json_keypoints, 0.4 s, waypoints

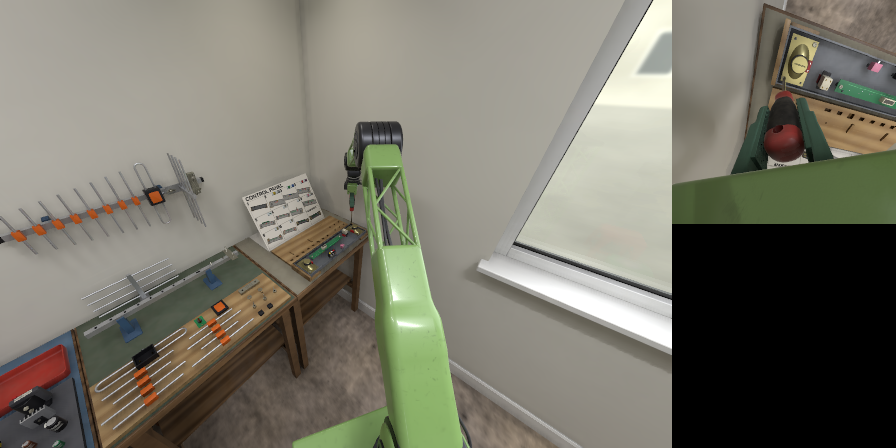R 1032 -217 157, 0 -1 -100, -90 43 0, 32. Base. Camera 24 170 760, 79 -23 -56, -28 -96 0
{"arm": {"points": [1031.9, -216.6, 276.6, 1055.4, -228.6, 156.6, 1008.7, -206.1, 156.5]}, "base": [0.0, 0.0, 0.000]}

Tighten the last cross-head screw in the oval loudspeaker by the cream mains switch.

{"arm": {"points": [1032.1, -216.8, 276.5, 1039.4, -224.6, 156.6, 1024.7, -210.4, 156.5]}, "base": [-0.1, 0.0, 0.000]}
